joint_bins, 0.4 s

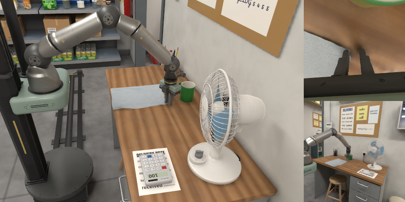R joints 9 56 -4 76 4 48 -43, 655 -127 16, 0 0 -100, 48 -88 0, 20. Torso joints 471. Base. Camera 279 -1102 709, 23 80 -55, 97 -25 4

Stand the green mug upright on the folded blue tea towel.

125 116 128 125 127 142 132 46 128 128 128 128
